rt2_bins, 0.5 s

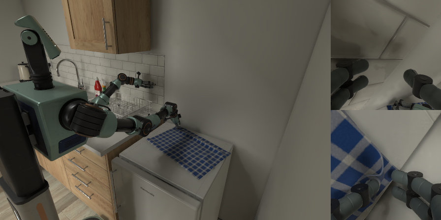R 802 -196 30, 56 2 -83, 67 58 46, 14, tips 0 -17 146, 12 15 146, -12 14 147. L 805 50 302, 73 -63 -25, -49 -75 45, 43, tips 0 31 145, 12 -29 147, -12 -30 147. Camera -232 -759 683, 76 50 -41, 56 -83 2

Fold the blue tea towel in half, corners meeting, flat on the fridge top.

0 135 132 128 129 119 128 226 128 128 128 128 128 128 128 128 128 128 128 128 128 128 128 168 128 128 128 128 128 128 128 128 128
